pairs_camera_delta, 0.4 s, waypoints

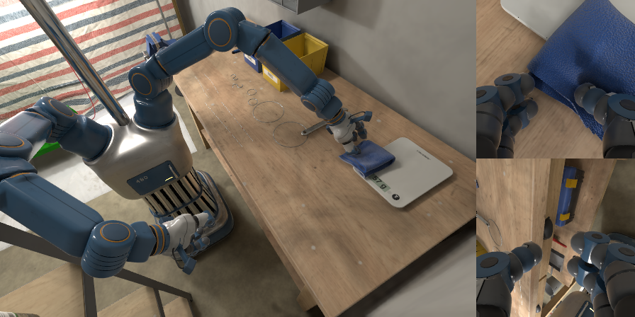R -84 177 559, 64 10 77, -53 78 33, 25, tips 0 -25 116, 15 23 117, -15 23 118. L 378 -52 730, 71 57 41, -34 79 -51, 37, tips 0 30 116, 15 -29 117, -15 -29 117. Camera 642, -14 -59 -80

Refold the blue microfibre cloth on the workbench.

R: position x=+0 y=+0 z=+0 grip=+1 thumb thumb_x=+0 thumb_y=+0 thumb_z=+0 index index_x=+0 index_y=+1 index_z=+1 middle middle_x=+0 middle_y=+0 middle_z=+0 | L: position x=-8 y=-1 z=+5 rotation rx=+0.3 ry=-0.3 rz=+0.1 grip=+1 thumb thumb_x=+0 thumb_y=+1 thumb_z=+1 index index_x=+0 index_y=+0 index_z=+0 middle middle_x=+0 middle_y=+0 middle_z=+0
